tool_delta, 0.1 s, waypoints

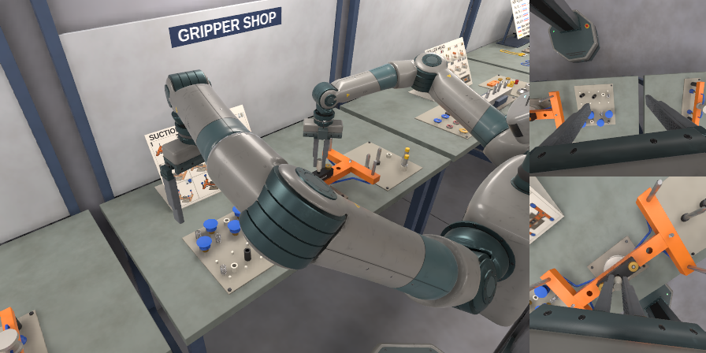R 186 720 1057, 0 100 0, 99 0 -12, 19. L -140 512 604, 0 100 0, -73 0 -69, 128. Base. Camera 887, -1 59 81, 100 2 0

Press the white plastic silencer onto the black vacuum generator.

R500501500500500500481 L500500500500500500500 B500500500
